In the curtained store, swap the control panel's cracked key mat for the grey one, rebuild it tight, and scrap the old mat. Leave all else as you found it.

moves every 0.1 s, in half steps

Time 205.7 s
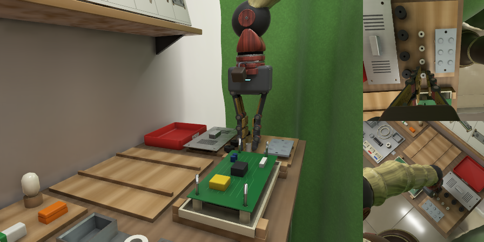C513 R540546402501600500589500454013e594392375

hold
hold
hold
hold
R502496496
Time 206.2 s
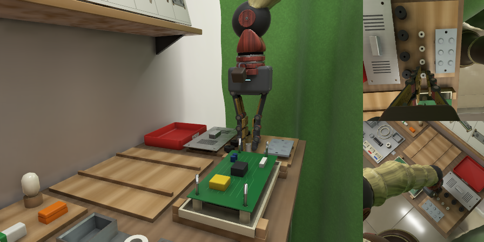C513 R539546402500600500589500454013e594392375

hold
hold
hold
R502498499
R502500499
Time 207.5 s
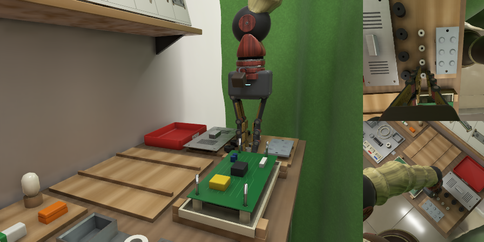C513 R539549402500600500589500454013e592393376

hold
hold
hold
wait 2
R503496498500500500514
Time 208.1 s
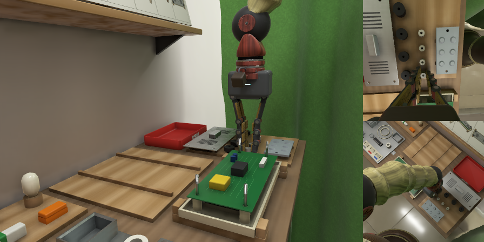C513 R539549402500600500589500454013e593393376

hold
hold
hold
hold
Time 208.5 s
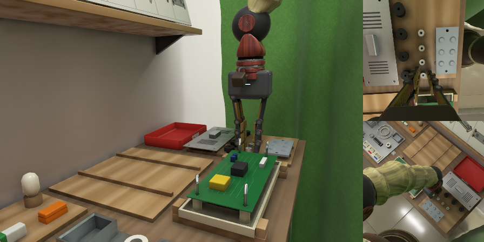C513 R539549402500600500589500454024e593393376

hold
hold
hold
R502484499501500502507
R502468499
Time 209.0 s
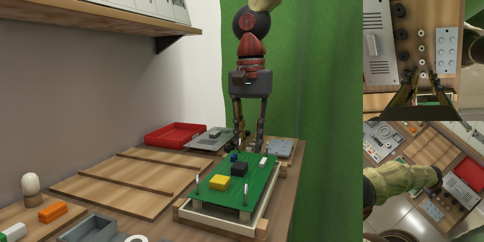C513 R539547402500600500589500454027e593393375

R501442497
R499422491
R491412472
R485418450
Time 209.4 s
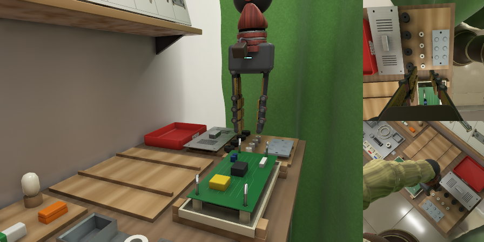C513 R538532398499600501589501454034e600384371

R477442424499500498500
R470466410
R466488400
R464496397
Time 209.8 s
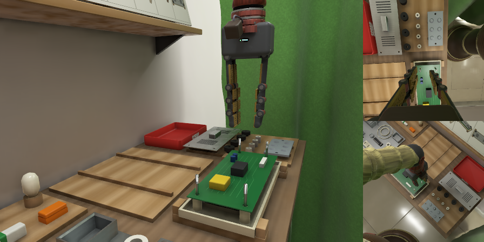C513 R532526380500600501589500454034e601380361

R468500395
R468504399
R475520414
R481532434
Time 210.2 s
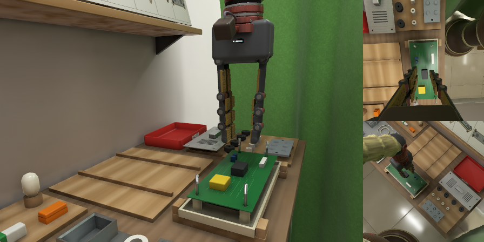C513 R526529361501600501589500454034e596382352

R489534462
R495526484
R502514496
hold
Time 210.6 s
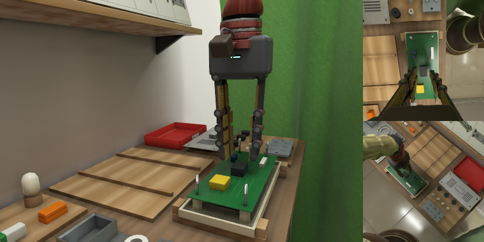C513 R524534357500600500589500454034e592385351

hold
hold
R500512500
R500524500
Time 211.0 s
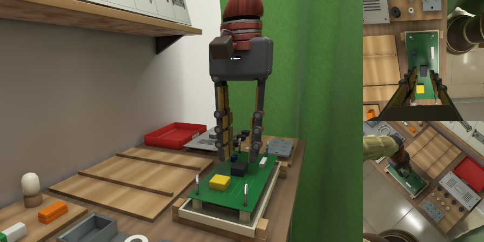C513 R524536357500600500589500454034e592386351

R503530501
R503524501
R503514501
hold
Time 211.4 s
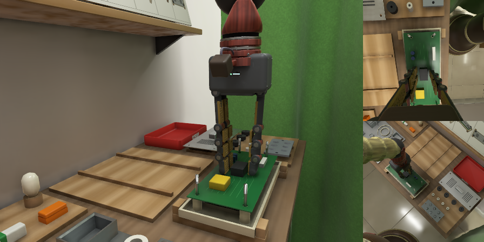C513 R524541358500600500589500454034e589389351

hold
hold
hold
R502498499500500500477
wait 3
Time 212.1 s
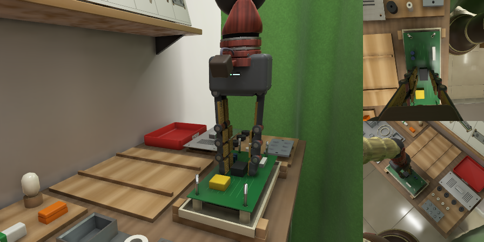C513 R524541357500600500589500454031e589389351

hold
hold
hold
hold
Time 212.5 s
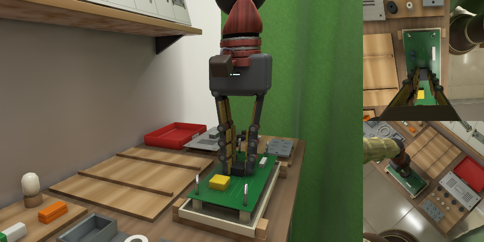C513 R524541357500600500589500454021e589389351

hold
hold
R503494501
R502484499
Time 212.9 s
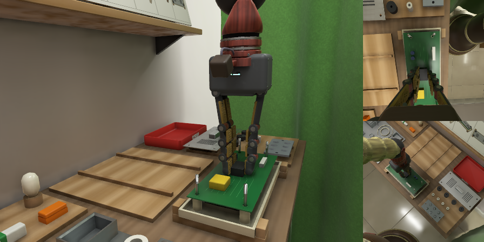C513 R524541357500600500589500454021e589389351

R502470499
R500454500
R498446501
R487446506
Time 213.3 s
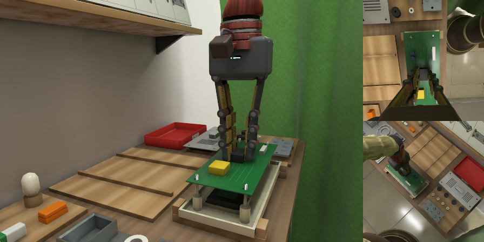C513 R524533357500600500589500454021e593385351

R468454513
R436470527
R412484538500498500500
R400496544
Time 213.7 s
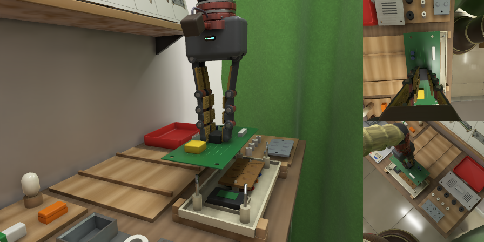C513 R512527362501600500589499454021e589387353

R400502541
R411522536
R427544531
R455564519
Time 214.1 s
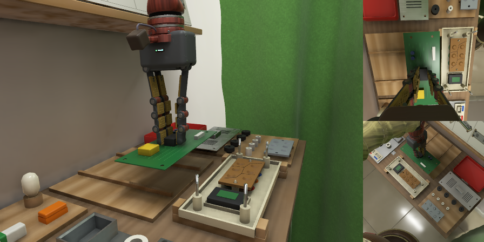C513 R493532370501600500589499454021e575398357

R478568510
R496552500
R502530499
R503512498
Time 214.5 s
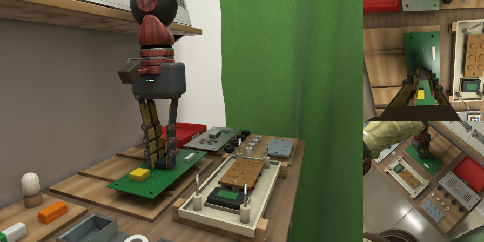C513 R490543372500600500589500454021e570406358

hold
hold
hold
R503496498
R503498498
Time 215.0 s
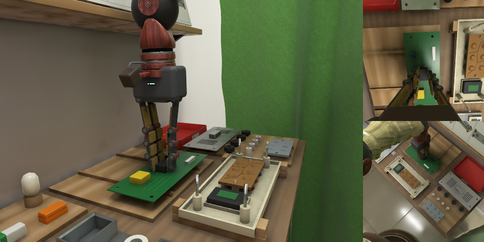C513 R490544371500600500589500454021e570407359

R503502498
R502504499
R502504499
R502504499
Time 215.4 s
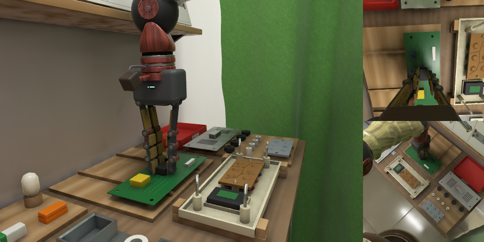C513 R490546371500600500589500454021e569408359

R503504498
R503502498
R503496498
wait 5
R502496499500500500514
R502496499500500500513
hold
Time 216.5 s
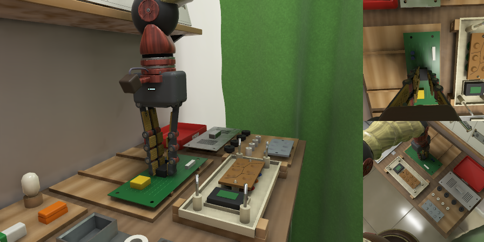C513 R490547371500600500589500454021e569408359

hold
hold
hold
hold
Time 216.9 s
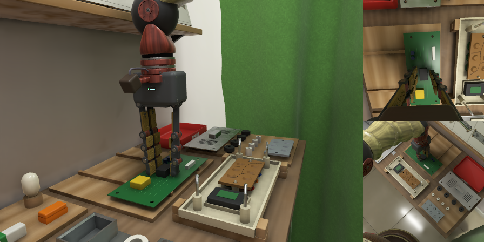C513 R490547371500600500589500454034e569408359

hold
R503482498500500500533
R504464500
R508434497
R518416495
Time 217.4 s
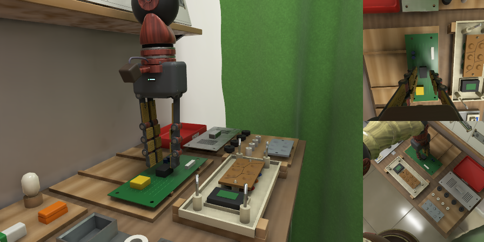C513 R491541371500600500589500454034e571404358

R543414489
R571432485
R597460480
R609482477
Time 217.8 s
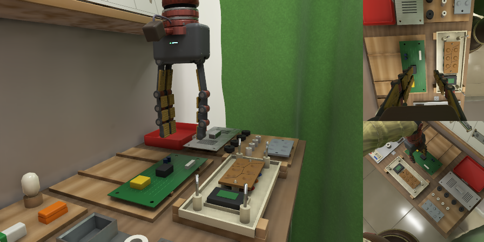C513 R503527369499600500589501454062e584390356

R615504475
R606518476
R583540482
R556554487
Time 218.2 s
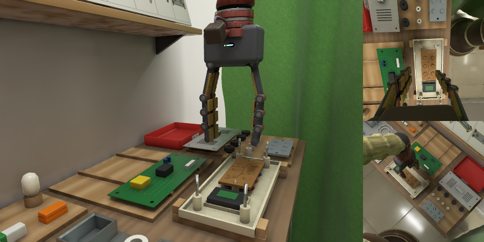C513 R524531364499600500589501454067e594384354

R529550493
R511534498
R503514501
hold
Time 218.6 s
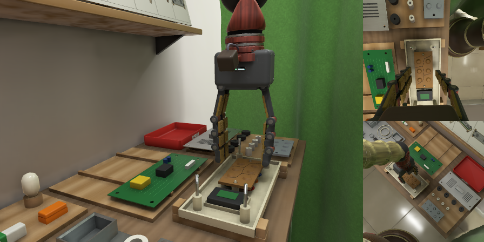C513 R527539364500600500589500454067e591387354

hold
hold
R502510499
R502522499
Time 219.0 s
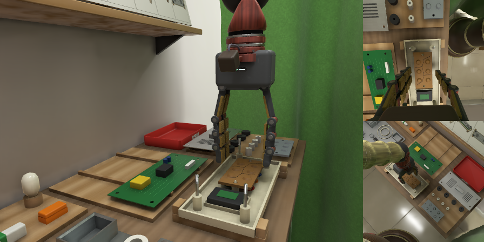C513 R528539364500600500589500454067e591388354

R502528499
R500522500
R503512501
hold
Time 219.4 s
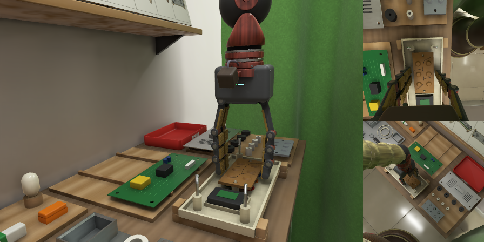C513 R527545364501600500589499454067e588391355

hold
hold
R502498499501502502485
hold
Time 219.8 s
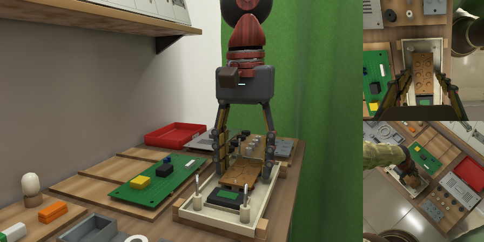C513 R528545364500600500589500454067e588391355

R502496499500500500500
hold
hold
hold
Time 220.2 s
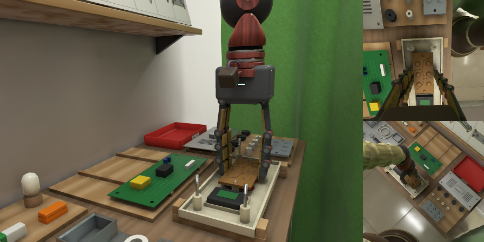C513 R527545364500600500589500454055e588391355

R502496499
R502484499
R502468499
R503442501
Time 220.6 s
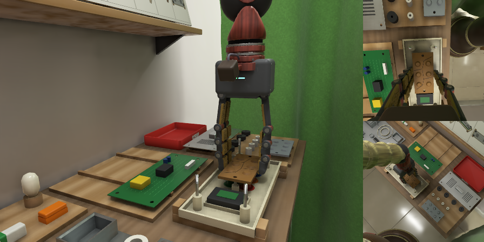C513 R527541364500600500589500454055e590389354

R502424506
R492422529
R484436556501500502500
R473462584504500507500
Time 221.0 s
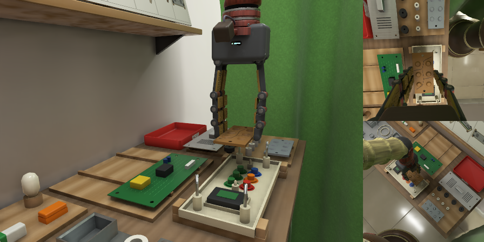C513 R525527371498600500589502454055e597382356

R468480604507500515500
R467494612511500521500
R466494613517500530500
R467496612520500535500
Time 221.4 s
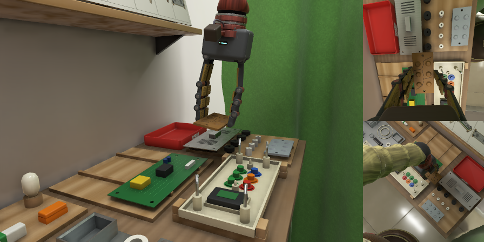C513 R518527394483598508587519455055e598383364

R468496609520500535500
R466496610517500530500
R465496611514500525500
R466496613510500515500
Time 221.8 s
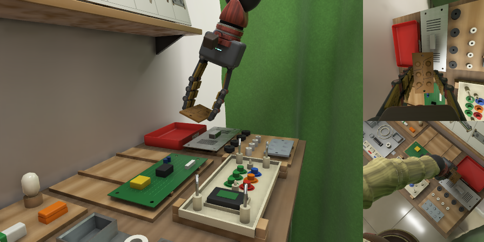C513 R510526417465592517582540458055e599385372

R467498612507500510500
R466508606
R463524598
R464540576
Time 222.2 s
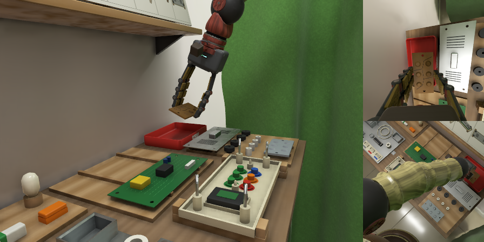C513 R503530439463591519581542458055e594393383

R467552552
R477546524
R487530509
R496510500
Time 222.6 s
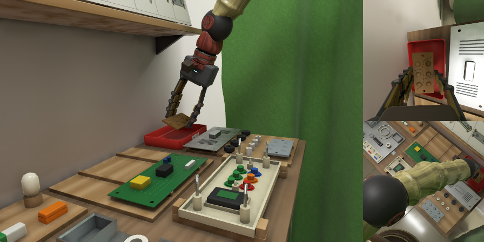C513 R498539444462591519581542458055e588402389

hold
R502496499
hold
hold
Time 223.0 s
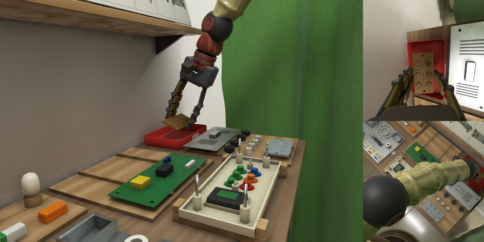C513 R498539444462591519580543458055e588403389

hold
R502498499
R500502500
R498506501
R497508499
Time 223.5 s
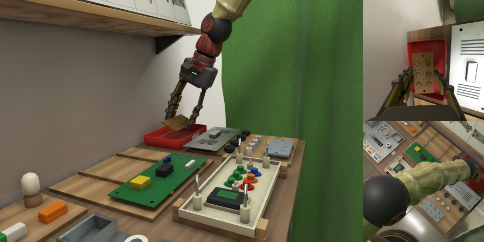C513 R497540444462591519580542458055e587404390

R499508498
R497506499
R498504501
R498506501
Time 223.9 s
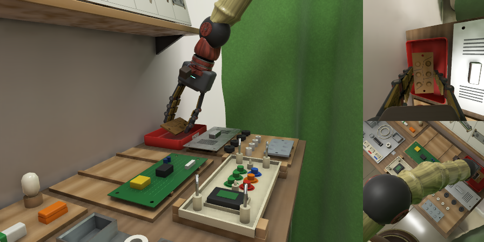C513 R496542444462591519580542458055e586406390

R498506501
R498508501
R498506501
R498508501
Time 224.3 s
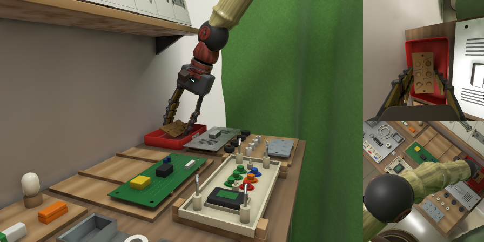C513 R496545445462591519581542458055e585408391

R497506499
R497506499
R498506501
R498508501
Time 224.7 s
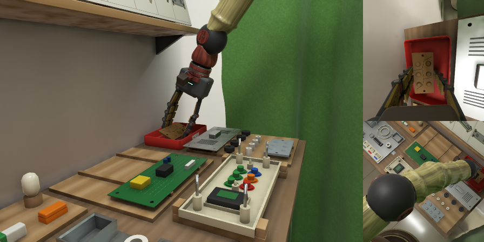C513 R495547445462591519580542458055e584410391

R497508502
R503496498
hold
hold
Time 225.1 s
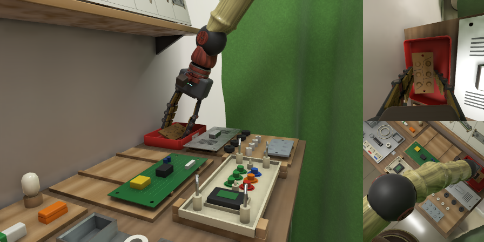C513 R494547446462590519580543459055e583410392

hold
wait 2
R503496498500502500514
R502496499500502500509
hold
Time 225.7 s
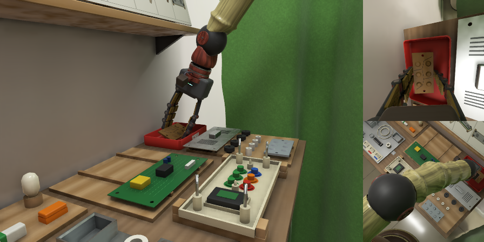C513 R495547445463591520580542458055e583410391

hold
hold
hold
hold
hold
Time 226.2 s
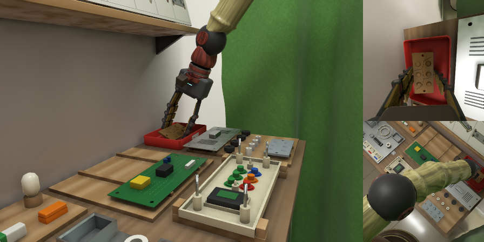C513 R494547446463591520580542458056e583410392

hold
hold
R503496498
hold
hold
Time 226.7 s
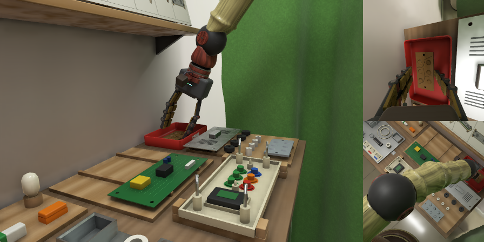C513 R494547446462591520580542458064e583410391

R507484496
R515470493
R521450489
R531440485
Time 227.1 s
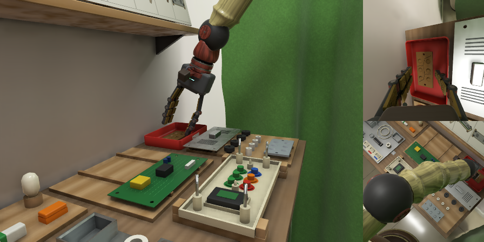C513 R497542444462591520580543458064e586406390

R547432474
R567436464
R585456452
R596476445498500497500
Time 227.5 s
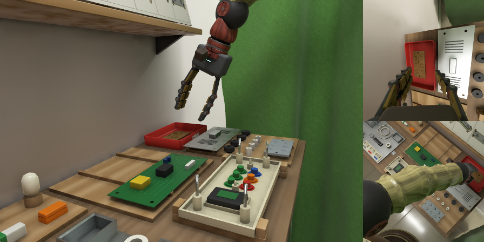C513 R509530438462590520580543458064e597393383

R602494441495500492500
R601498442492500484500
R603500443488498477500
R603498443484498472500
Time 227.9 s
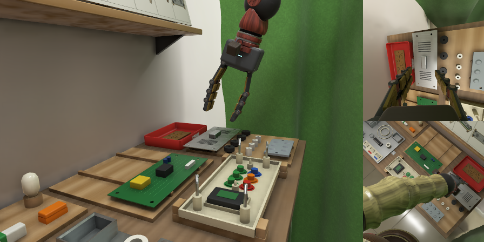C513 R529530426470594516583534457064e606384378

R605498441484500468500
R604500440483500466500
R601508442485500469500
R592518447488500474500
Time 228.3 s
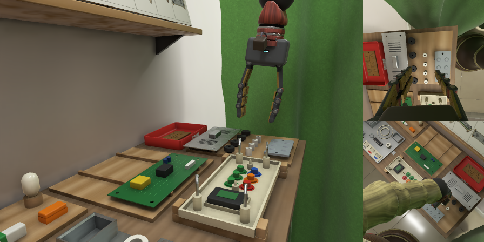C513 R550531414490599505588512454064e611380375

R571538459490500480500
R546552472493500485500
R525550486
R510534493
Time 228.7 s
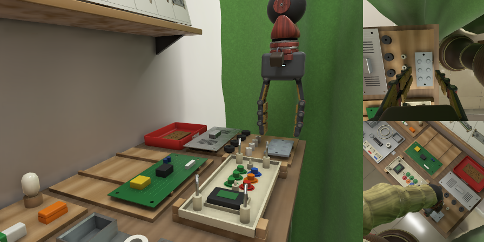C513 R560541408500600500589500454064e607383377

R503512498
hold
hold
hold
